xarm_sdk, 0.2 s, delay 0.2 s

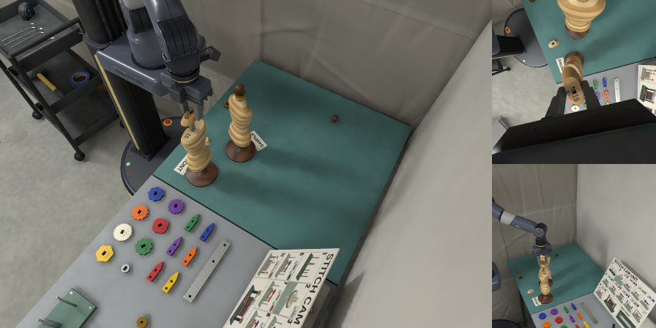R 418 -234 304, 0 0 -100, 100 1 0, 33. Base. Camera 837 -653 986, -28 45 -85, 85 53 1
arm.set_servo_cartesian([417.6, -233.6, 303.9, -179.9, 0.0, 90.7])
arm.set_gripper_position(259)
base.move(0.0, 0.0, 0.0)

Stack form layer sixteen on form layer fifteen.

arm.set_servo_cartesian([415.6, -240.7, 296.9, -179.9, 0.0, 90.3])
arm.set_gripper_position(229)
base.move(0.1, -0.1, 0.0)
